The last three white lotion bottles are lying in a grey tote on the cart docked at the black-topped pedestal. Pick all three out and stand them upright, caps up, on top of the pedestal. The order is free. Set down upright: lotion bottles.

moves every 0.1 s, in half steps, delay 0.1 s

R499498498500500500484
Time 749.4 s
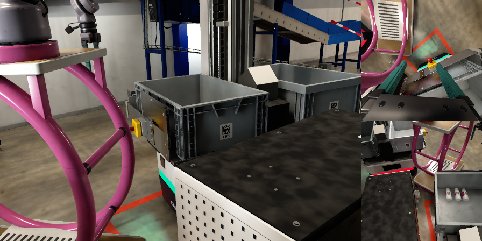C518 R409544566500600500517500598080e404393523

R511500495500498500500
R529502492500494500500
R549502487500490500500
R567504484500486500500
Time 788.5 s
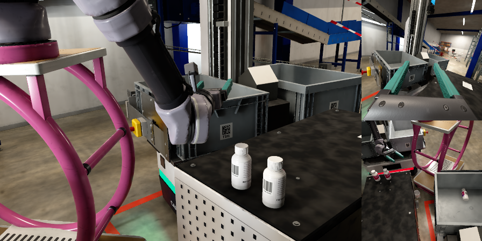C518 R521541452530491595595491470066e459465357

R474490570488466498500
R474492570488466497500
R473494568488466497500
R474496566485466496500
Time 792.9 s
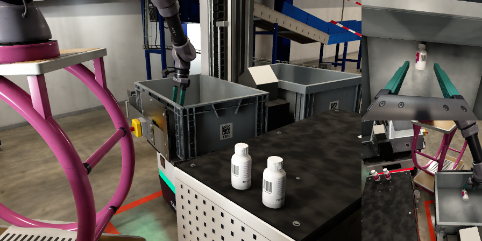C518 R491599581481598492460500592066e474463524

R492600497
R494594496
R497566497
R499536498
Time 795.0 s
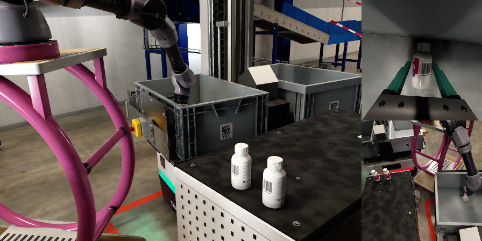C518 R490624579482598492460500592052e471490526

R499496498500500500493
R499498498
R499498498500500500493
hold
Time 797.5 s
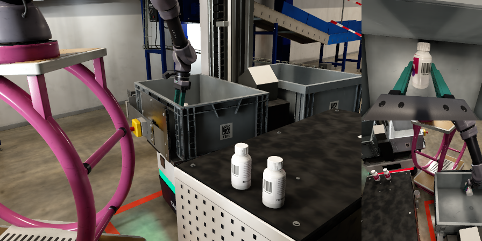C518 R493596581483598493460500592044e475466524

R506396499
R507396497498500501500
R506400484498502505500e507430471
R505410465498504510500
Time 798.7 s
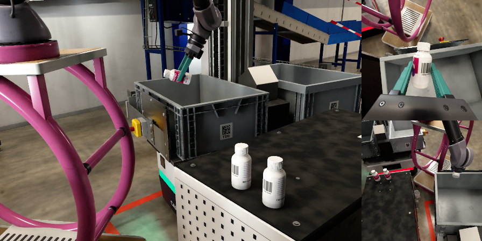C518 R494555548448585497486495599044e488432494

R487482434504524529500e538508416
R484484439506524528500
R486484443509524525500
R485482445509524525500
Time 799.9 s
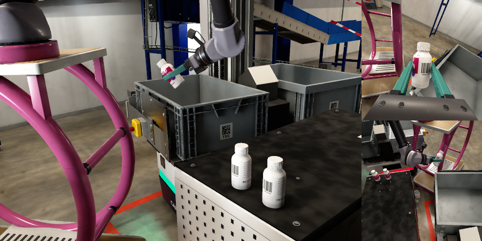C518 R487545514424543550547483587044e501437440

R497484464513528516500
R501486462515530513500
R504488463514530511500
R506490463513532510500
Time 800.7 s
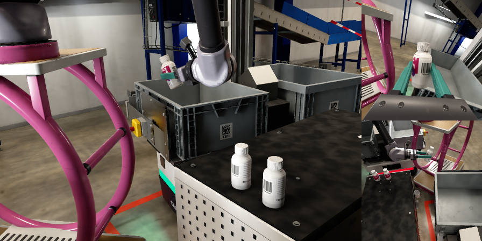C518 R489541497451516586584480551044e494446402

R513490464515532509500
R513490464515532509500
R516490461515532509500
R517492458515530509500
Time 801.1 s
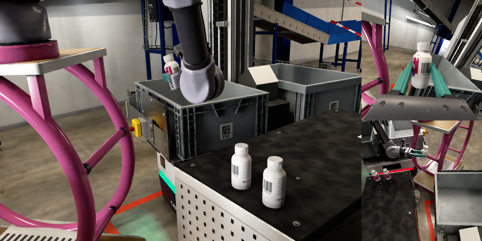C518 R492539489473504596594481528044e485454384

R522494456515530509500
R525496457515532509500
R526498454514534507500
R527500451511534504500
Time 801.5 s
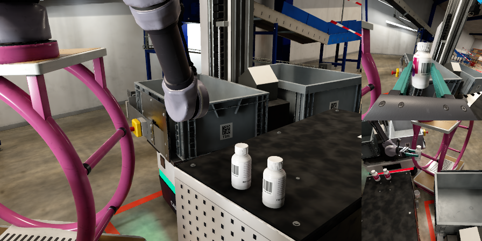C518 R498539478496491600599486502044e474462370

R527504451508534503500
R527506451508534503500
R526508449508534503500
R525508448508534503500
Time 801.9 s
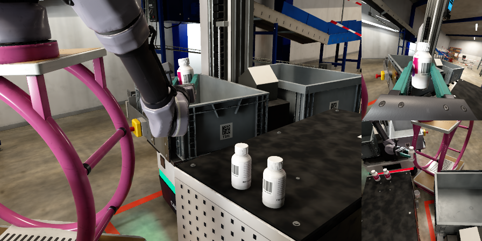C518 R504540467522485596596489476044e461470359

R526510449508536503500
R526512449506536504500
R528516449506534504500
R527518447506536504500
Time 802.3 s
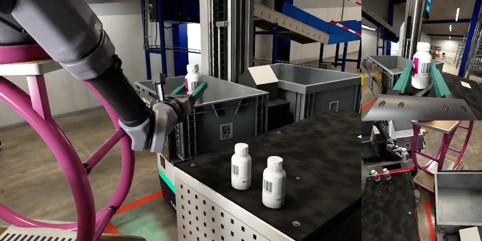C518 R510543455547481586587494451044e448478351

R525522448503536503500
R525528448503536503500
R526538449504536505500
R524546450504534505500
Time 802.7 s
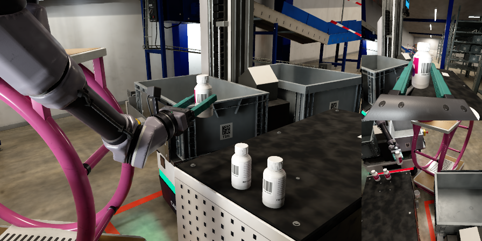C518 R515548444566479572573497432044e435488346

R519564463502524504500e461574506
R513584479501516502500
R508594492
R504592500
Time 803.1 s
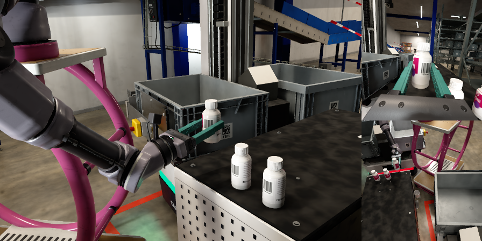C518 R519566436580480557558501419044e427505348

R503568503
R504544505
R503530503
R500524500
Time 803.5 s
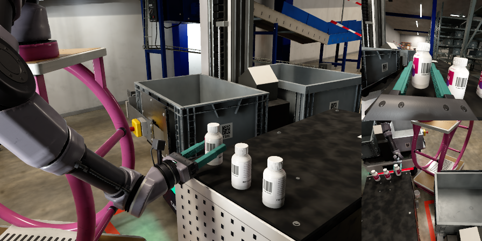C518 R521580436580480557558501419044e430516353

R498520501
R500518500
R501512502
R499508503
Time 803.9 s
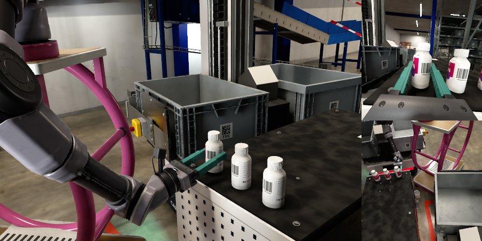C518 R521585435580480557558501419044e430520355

R499504503
hold
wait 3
R500496504
hold
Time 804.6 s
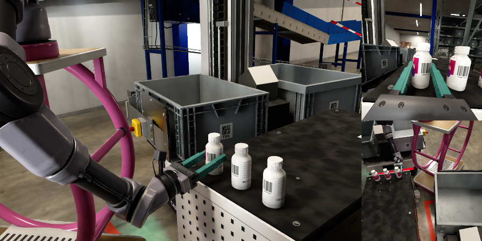C518 R521586436580480557558501419044e431521356

hold
hold
R499498503500500500536
hold
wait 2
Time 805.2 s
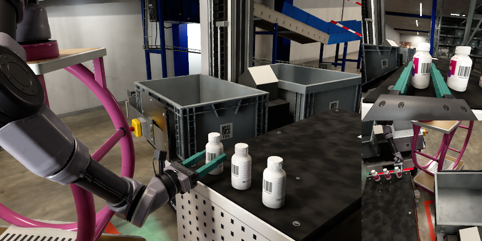C518 R521586436580480557558501419045e431521356

hold
hold
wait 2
R496482500
R492464497
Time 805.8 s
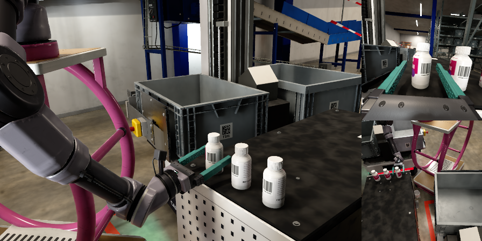C518 R521585436580480557558501419080e431521356

R488446492
R487434490
R484428489
R481428491
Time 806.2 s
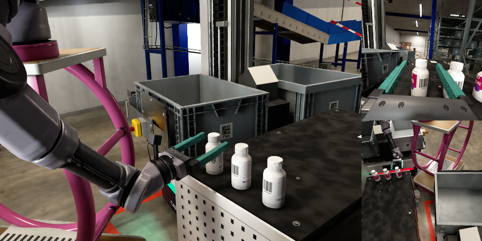C518 R518573434580480557558501418080e428513351

R481428491
R482428493499500498500
R483428490
R484432487
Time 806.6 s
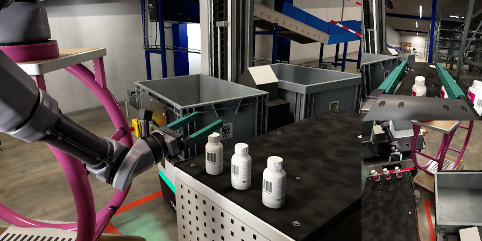C518 R514558432580480556558500418080e424500345

R488448492e481458486
R493466499
R496482502
hold
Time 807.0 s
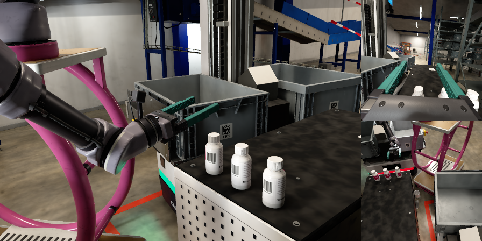C518 R512548430580480557558500418080e420490342

hold
hold
hold
hold
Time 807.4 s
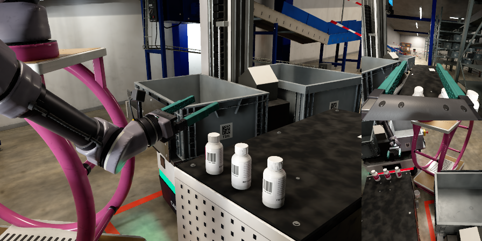C518 R512548430580480557558500418080e420490342

hold
hold
hold
hold
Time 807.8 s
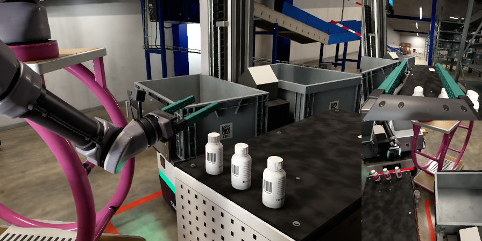C518 R512548430580480557558500418080e420490342

done
